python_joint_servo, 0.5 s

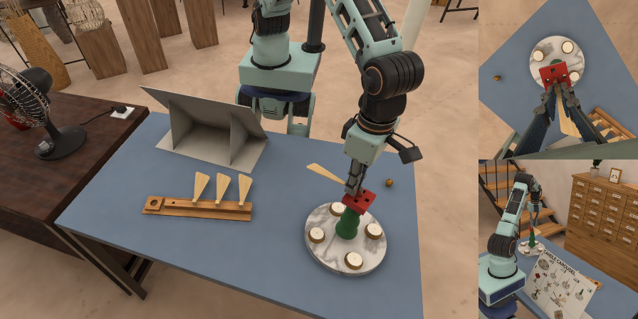R joints -30 43 7 75 -5 62 -29, 520 337 236, 0 0 -100, 92 -39 0, 12. Torso joints 430. Base. Camera 971 266 771, -62 -29 -73, -34 94 -9
arm.servo_j([-0.524, 0.743, 0.125, 1.314, -0.092, 1.089, -0.508])
arm.gripper.move(0.012)
torso.move(0.430)
base.move(0.000, 0.000, 0.000)

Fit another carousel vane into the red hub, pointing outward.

arm.servo_j([-0.524, 0.742, 0.126, 1.309, -0.092, 1.096, -0.508])
arm.gripper.move(0.022)
